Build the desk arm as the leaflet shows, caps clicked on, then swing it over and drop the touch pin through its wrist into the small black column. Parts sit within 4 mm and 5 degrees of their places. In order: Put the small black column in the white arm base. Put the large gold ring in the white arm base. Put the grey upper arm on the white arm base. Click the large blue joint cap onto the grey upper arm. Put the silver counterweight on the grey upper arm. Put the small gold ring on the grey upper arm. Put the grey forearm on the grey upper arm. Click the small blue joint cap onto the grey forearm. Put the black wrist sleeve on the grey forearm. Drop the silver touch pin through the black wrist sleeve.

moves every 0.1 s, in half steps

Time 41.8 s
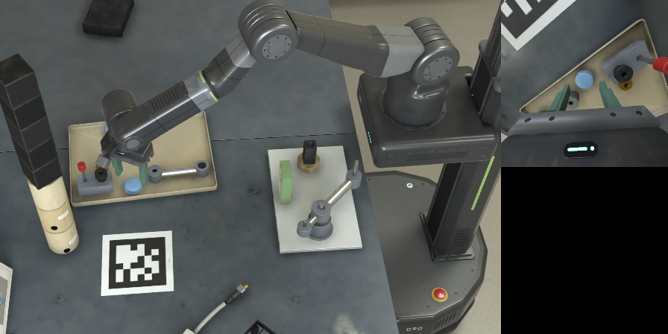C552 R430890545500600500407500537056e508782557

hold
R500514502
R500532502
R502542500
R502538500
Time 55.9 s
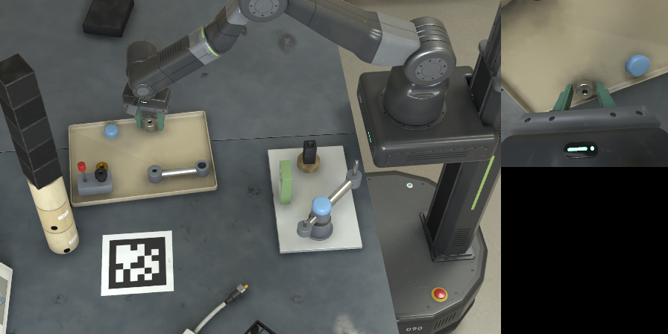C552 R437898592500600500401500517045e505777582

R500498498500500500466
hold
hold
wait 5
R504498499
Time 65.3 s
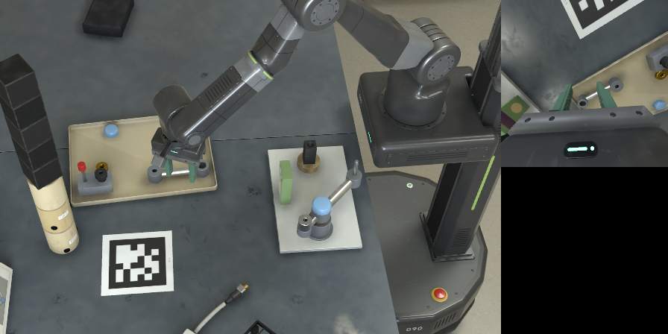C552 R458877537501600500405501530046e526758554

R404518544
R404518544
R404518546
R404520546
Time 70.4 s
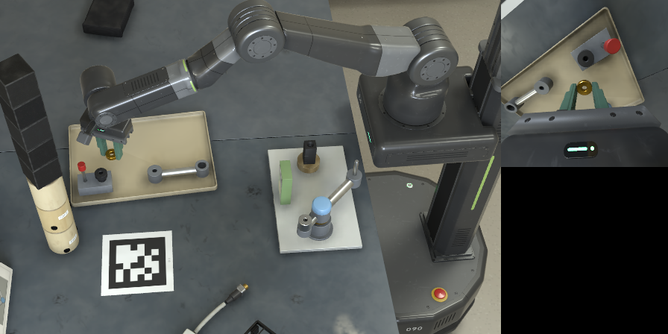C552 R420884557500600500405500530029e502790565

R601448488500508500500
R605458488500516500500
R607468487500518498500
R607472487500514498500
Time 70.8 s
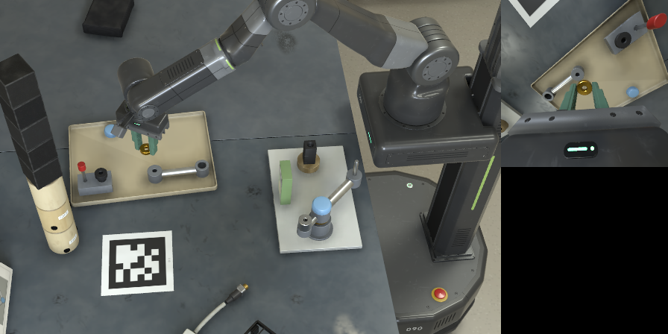C552 R442876554500600500408500540029e516766564

R608474485500512500500
R610476485500510500500
R612476486500510498500
R609476487500510498500
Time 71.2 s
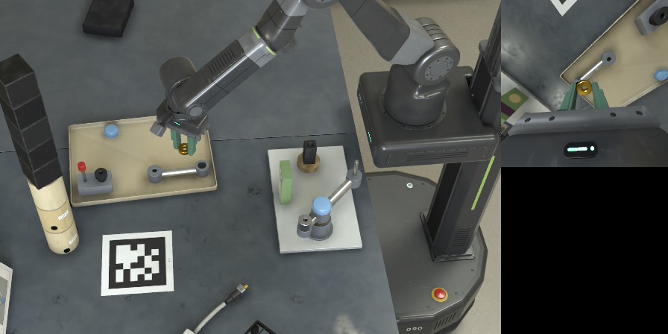C552 R465871551500600500412499547029e530750562

R609476487500510498500
R609478487500510498500
R609476487498510500500
R610476485498510500500
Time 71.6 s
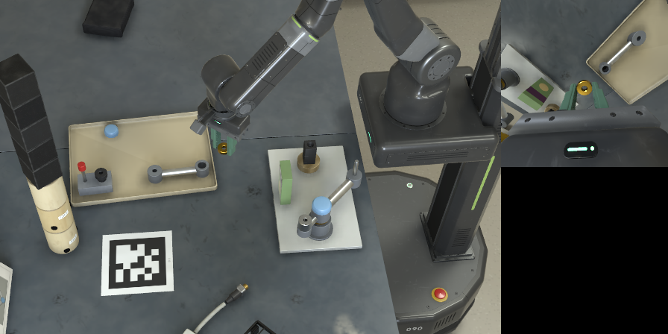C552 R488866548499600500415500553029e546739563

R610476485500510498500
R607478487500510498500
R607478487500510500500
R609476487500510500500
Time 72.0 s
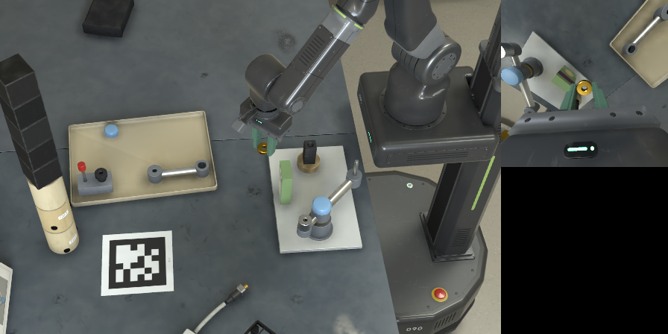C552 R511861545499600500420499560029e562730564

R612476486500510498500
R610478485498512498500
R607480487498516500500
R609480487498518500500
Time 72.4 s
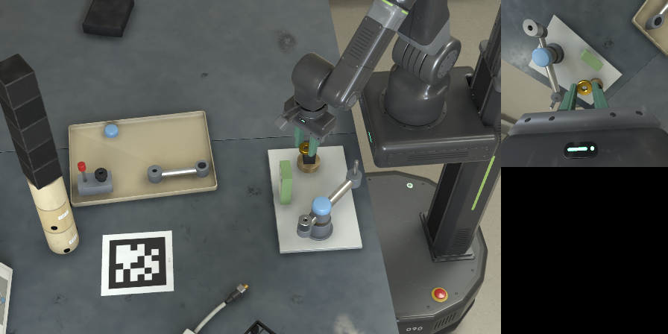C552 R534857542499600500426499568029e579724569

R610484485500514498500
R603488486500508498500
R587498488
R568504490
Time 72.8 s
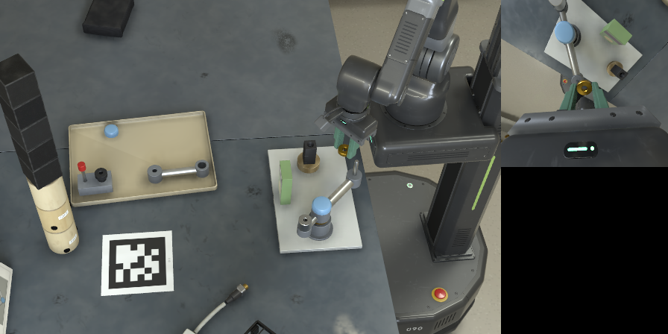C552 R554856539499600501430499571029e591721576

R538510494
R517510498
hold
hold
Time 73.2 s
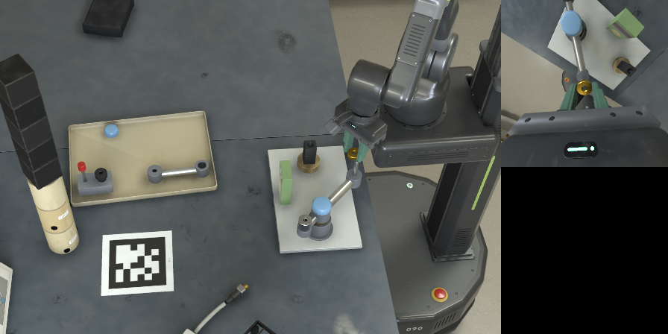C552 R558857539500600500430500571029e593721576

hold
R500500500
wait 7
R498500502
hold
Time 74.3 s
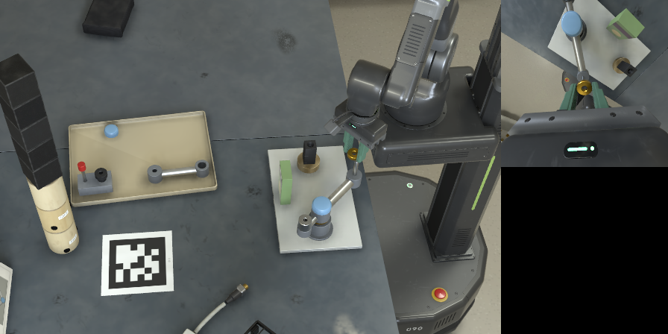C552 R558857539500600500430500571029e593721576

R498500502
hold
hold
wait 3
R509510504
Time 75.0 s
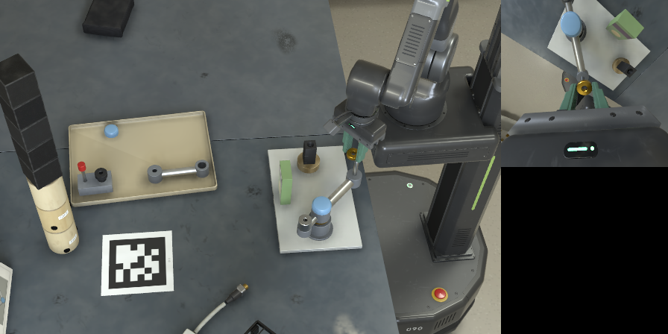C552 R558857539500600500430500571029e592721575

R517518506
R515522505
R509520504
R503522503
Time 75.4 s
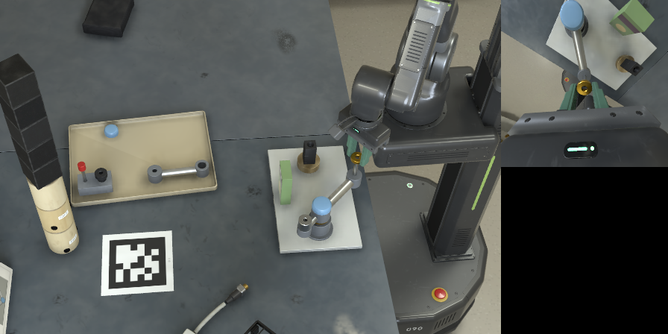C552 R561862539500600500430500571029e592722572

R502522502
R500524502
R500526500498500500500
R500532500
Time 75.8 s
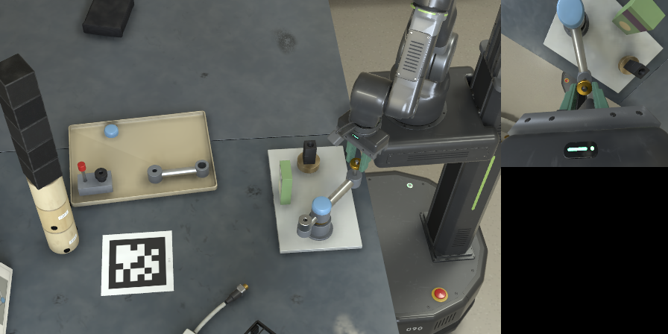C552 R561868539500600500430500571029e589724565

R500534502
R500534502
R500532502
R500522502
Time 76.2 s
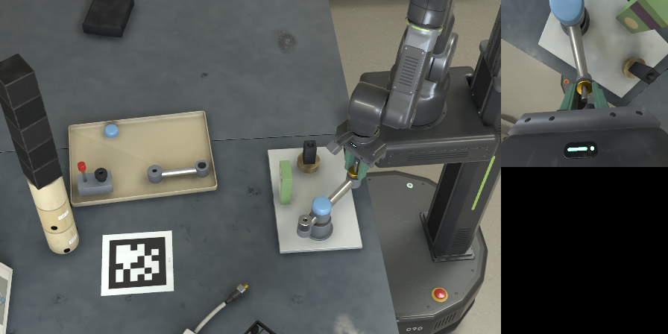C552 R561875539500600500430500571029e584728555

R500512502
R500506502
hold
R500500500
hold
R500500500500500500518
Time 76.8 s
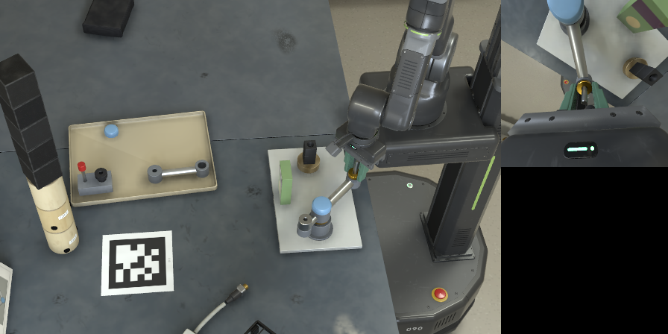C552 R561876539500600500430500571029e583729552

hold
hold
hold
hold
hold
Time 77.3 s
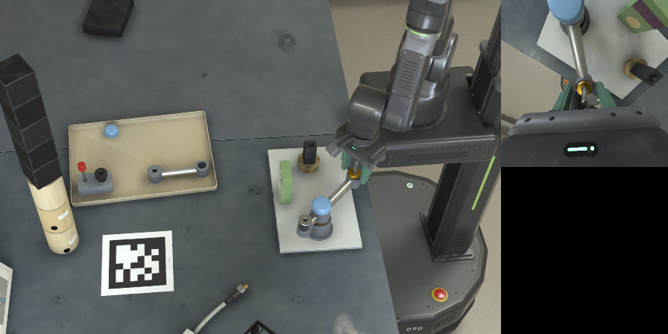C552 R561876539500600500430500571047e583729552

R500480502
R500460502
R502446502
R500440502
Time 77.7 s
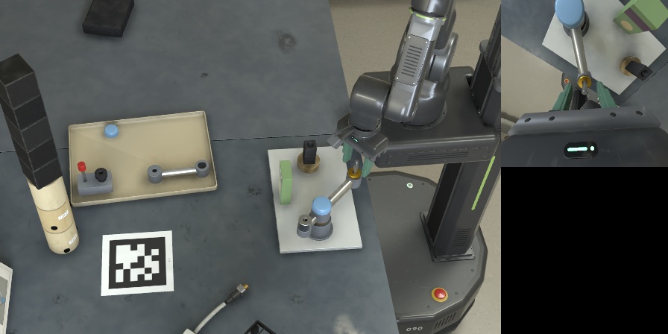C552 R561869539500600500430500571047e587725562

R491446504
R476458505500500500508
R450472505
R425486508500502500500
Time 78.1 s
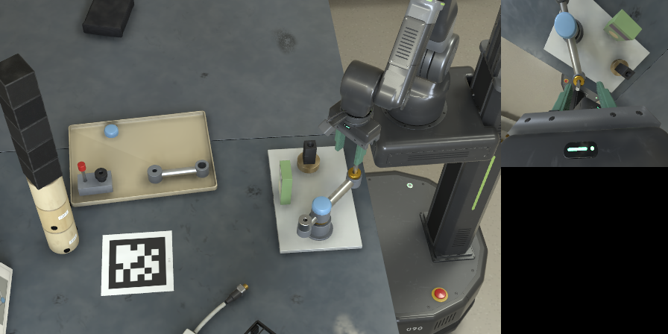C552 R553860540500600499430501571047e590722573

R408498510500510500500
R399508512502520500500
R393516513502524500500
R393520513502524500500
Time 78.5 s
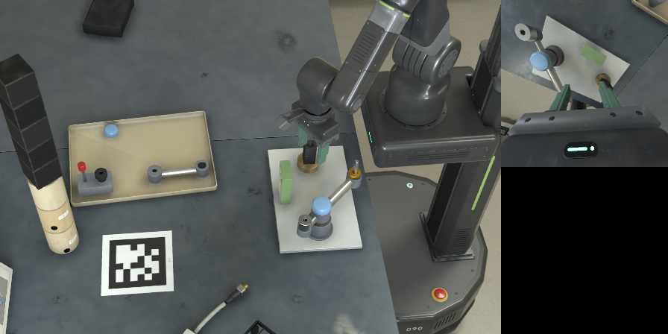C552 R532861543501600500441501580055e578725568

R393522513500522502500
R393524513500518502500
R393524513502516502500
R393524513502516502500
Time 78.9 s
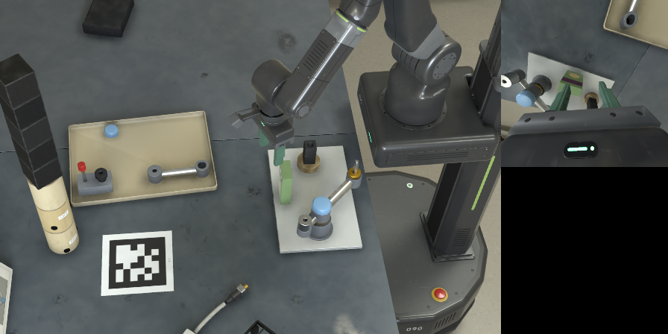C552 R509866545501600500452500588055e562731563

R393524513500516502500
R395524513500516500500
R395524512500516500500
R395524512502516502500
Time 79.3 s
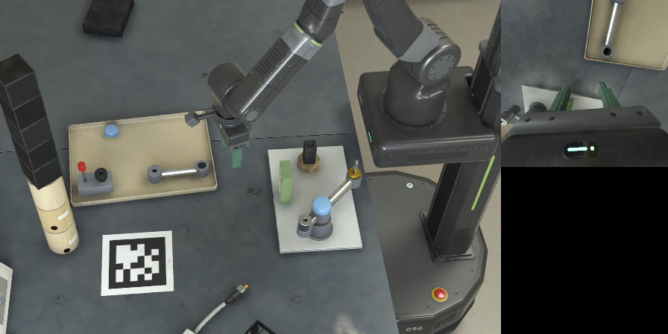C552 R489871547501600500461501592055e545740561

R395524512502518502500
R397524512500520502500
R397524512500524502500
R399526512500528502500
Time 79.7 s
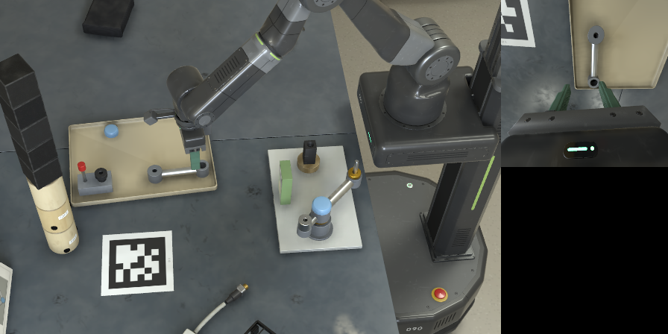C552 R464877550501600500478500598055e530751561

R401530513500520502500
R407532512500510502500
R424532510
R445530506
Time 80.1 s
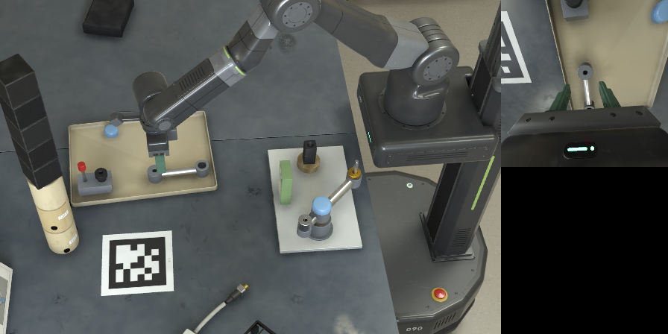C552 R445884552500600500485500599055e518765561

R470522504
R487512501
R498504502
R502502500500500500500
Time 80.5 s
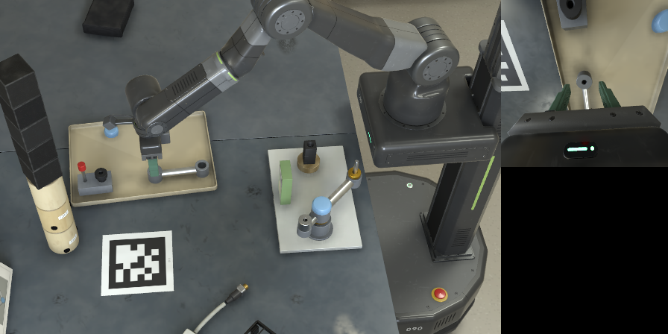C552 R443887552500600500485500599055e514769561

hold
hold
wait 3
R504496501
hold
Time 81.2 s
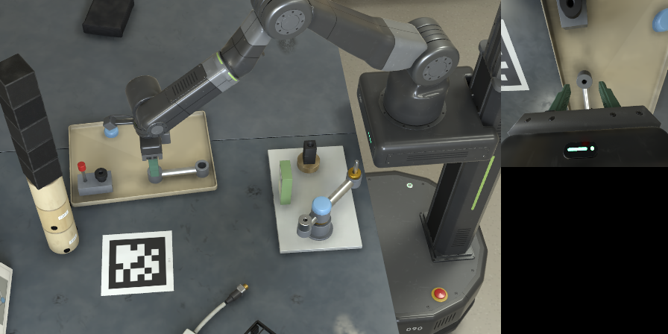C552 R443887552500600500485500599055e514769561

hold
hold
R500512502
R500526502
R502538500
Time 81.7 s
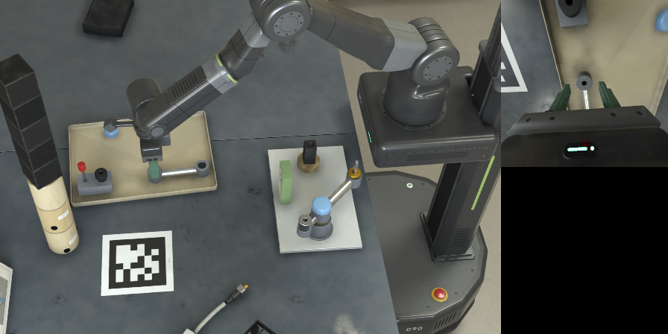C552 R443890552500600500485500599055e513771561

R502540500
R502538500
R502532502
R502520500
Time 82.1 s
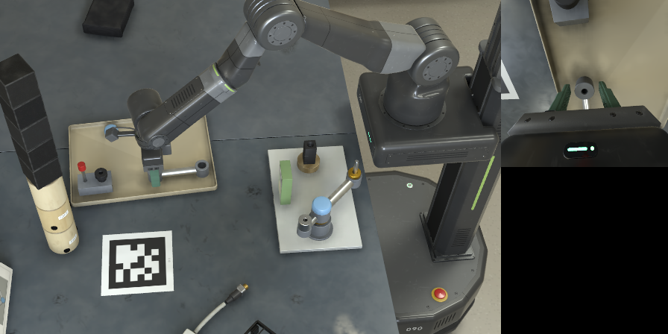C552 R443898552500600500485500599055e511776560

R502510500
hold
hold
R502498502500500500460
R502498502500500500460
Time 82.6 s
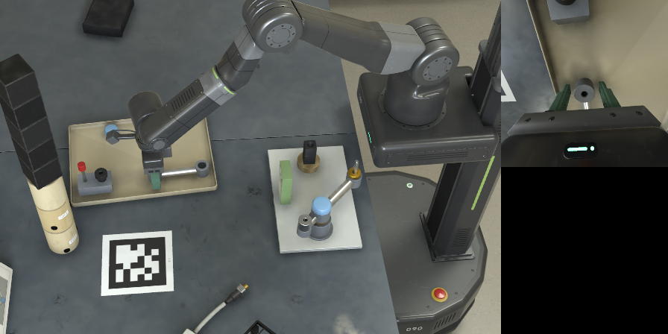C552 R443899552500600500485500599055e510777559

R500498500500500500460
R500498500500500500460
R502498500500500500490
R502498500500500500490
R502498500500500500490
hold
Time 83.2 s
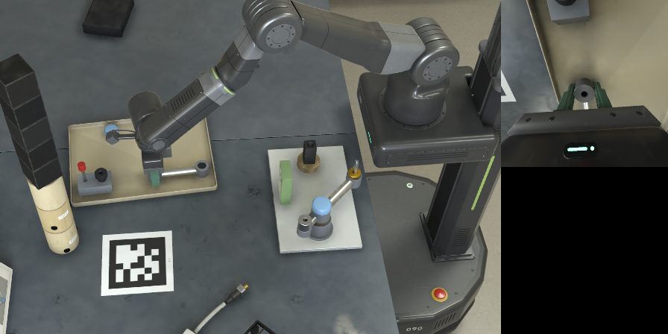C552 R443899552500600500485500599036e510777559

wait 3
R502478502
R504454501
R515428499
R530412496
